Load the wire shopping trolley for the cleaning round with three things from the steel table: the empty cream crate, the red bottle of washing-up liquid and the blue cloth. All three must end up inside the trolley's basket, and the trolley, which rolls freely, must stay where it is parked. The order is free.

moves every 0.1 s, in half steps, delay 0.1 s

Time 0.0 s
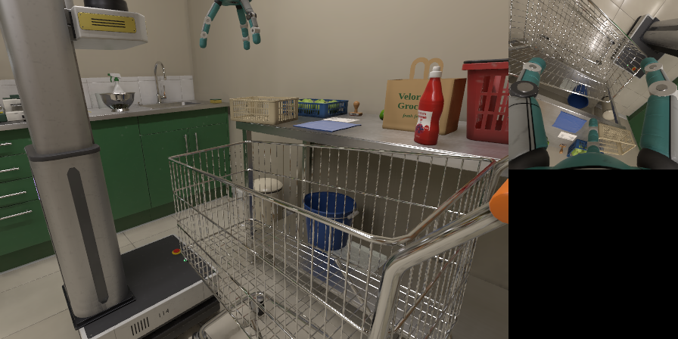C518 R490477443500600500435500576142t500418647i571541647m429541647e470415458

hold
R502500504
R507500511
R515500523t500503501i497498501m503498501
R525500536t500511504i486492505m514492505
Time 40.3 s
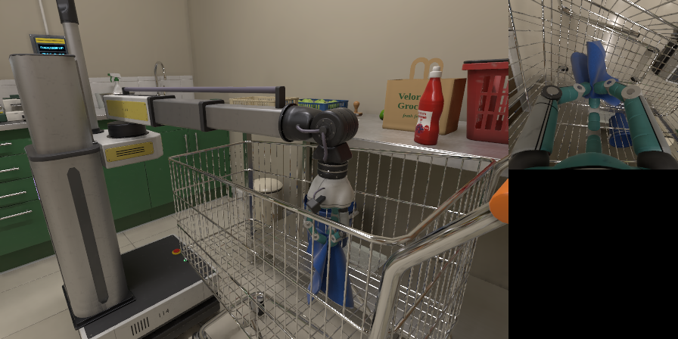C518 R539586381500600500458500591005t500489643i509503642m492506643e520524398

R500520500e500520500
R500510500e500512500
hold
hold
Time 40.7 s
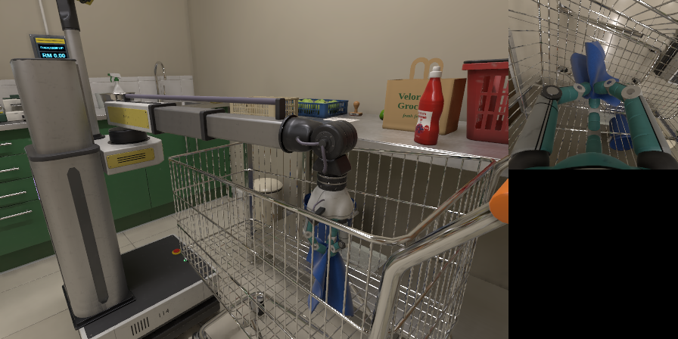C518 R539591381500600500458500591005t500489643i509503642m492506643e520529398

hold
hold
hold
hold
hold
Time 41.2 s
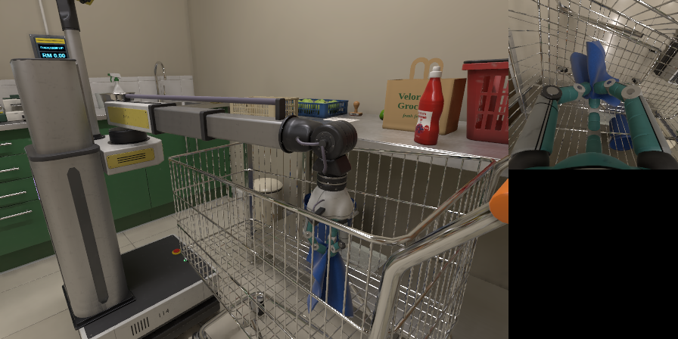C518 R539591381500600500458500591005t500489643i509503642m492506643e520529398

hold
hold
R499502502
R500514500e500514500
R500530500e500530500
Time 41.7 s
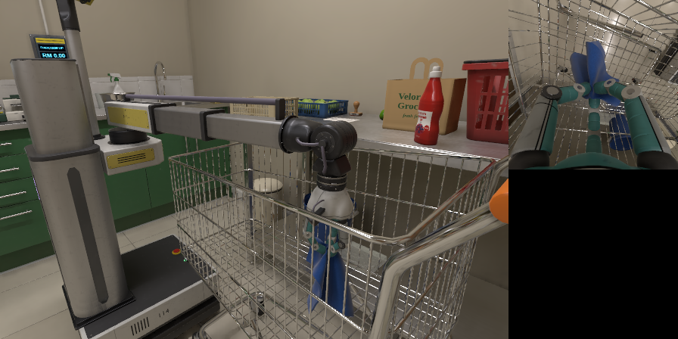C518 R538591381500600500458500591005t500489643i509503642m492506643e520529398

R500546500e500542500
R500554500e500546500
R500558500e500548500
R500554500e500546500
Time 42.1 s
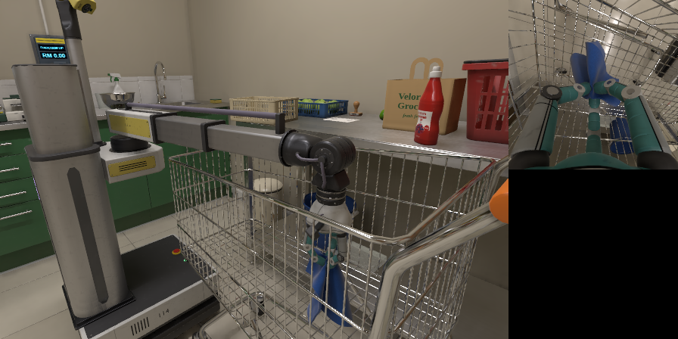C518 R539600381500600500458500591005t500489643i509503642m492506643e520537398

R500542500e500542500
hold
hold
hold
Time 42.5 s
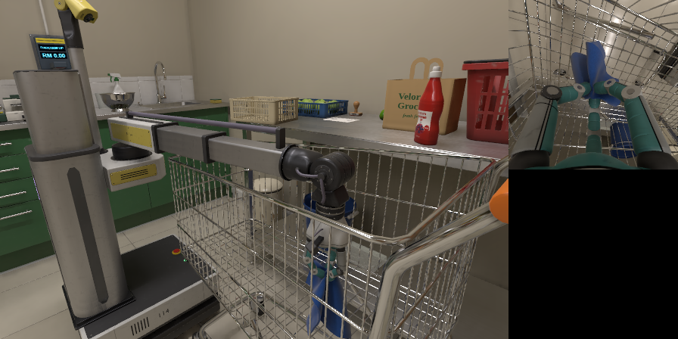C518 R539607381500600500458500591005t500489643i509503642m492506643e520545398

hold
hold
hold
hold
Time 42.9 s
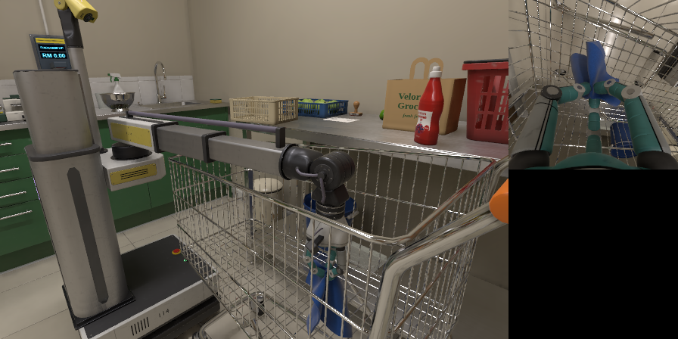C518 R539606381500600500458500591005t500489643i509503642m492506643e520545398

hold
hold
hold
hold
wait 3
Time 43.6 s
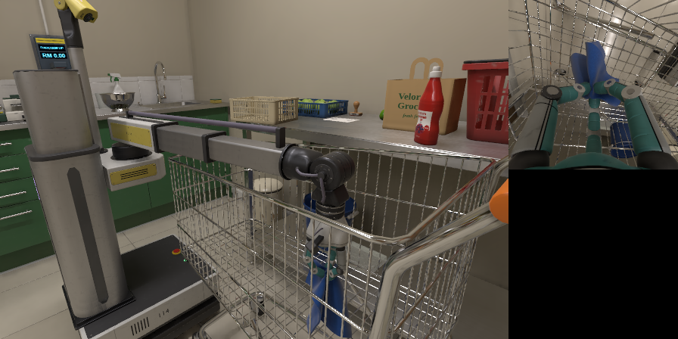C518 R539606381500600500458500591005t500489643i509503642m492506643e520545398

Rt500524484i470485475m528482473
Rt500510493i484493489m515489487
Rt500488502i508507502m491503501
Rt500475503i522515504m476512503
Rt500474504i525517505m473514504
Rt500484502i518512503m481510502
Rt500495500i507504501m493504500
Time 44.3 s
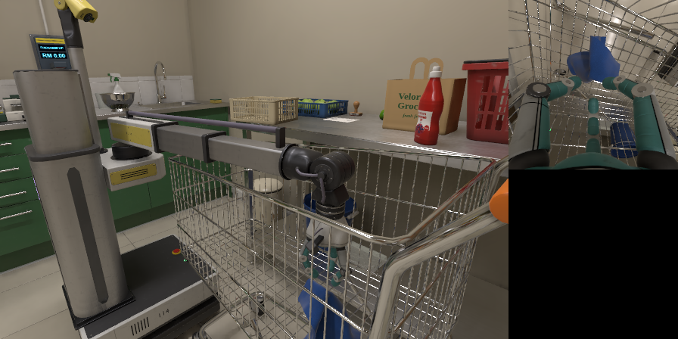C518 R539606381500600500458500591047t500467646i526515646m474515646e520545398

hold
Rt500501500i499499500m501500500
hold
hold
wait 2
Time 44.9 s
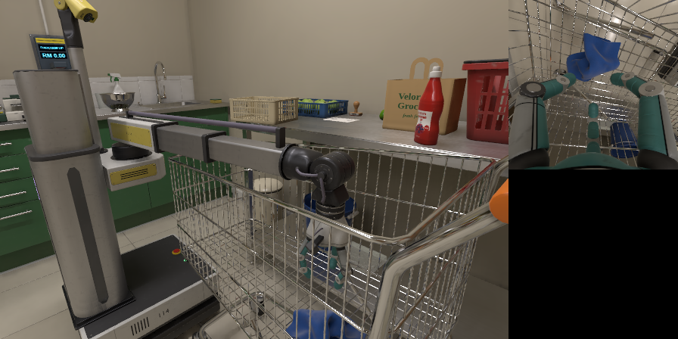C518 R539606381500600500458500591059t500462647i533519647m467519646e520545398

hold
R499494502e500494500
R499486502e500486500
R500476500e500476500
R500470500e501470498
R500462500e500464500
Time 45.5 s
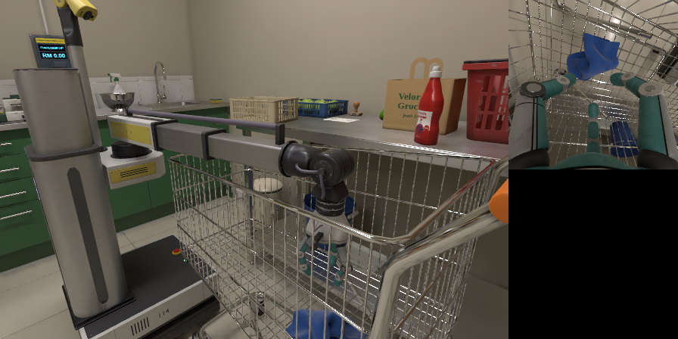C518 R538604381500600500458500591059t500462647i533519647m467519646e520542398

R500456500e500458500
R500450500e500454500
R500446500e500454500
R500440500e500454500
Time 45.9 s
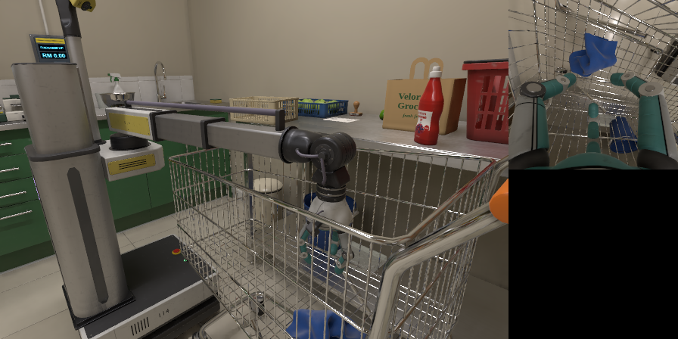C518 R538595381500600500458500591059t500462647i533519647m467519646e520534398

R500440500e500454500
R500440500e500454500
R500438500e500454500
R500440500e500454500
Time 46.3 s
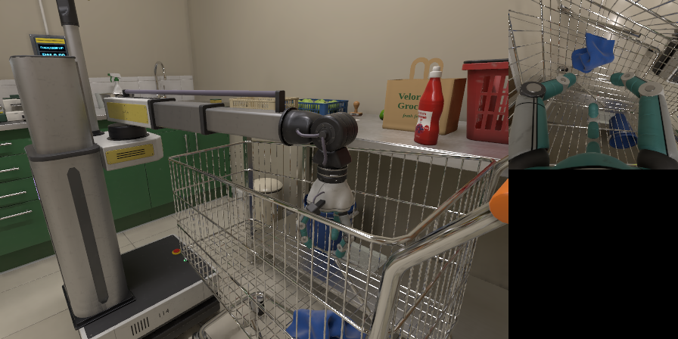C518 R538585381500600500458500591059t500462647i532519647m467519646e520524398

R500440500e500454500
R500442500e500454500
R500442500e500454500
R500442500e500454500
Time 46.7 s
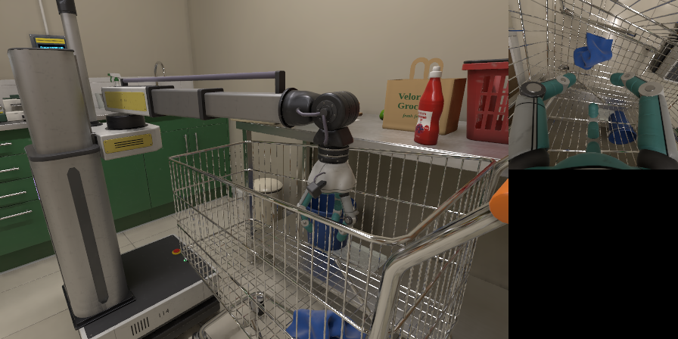C518 R538574381500600500458500591059t500462647i532519647m467519646e520511398

R500440500e500454500
R500440500e500454500
R500440500e500454500
R500438500e500454500
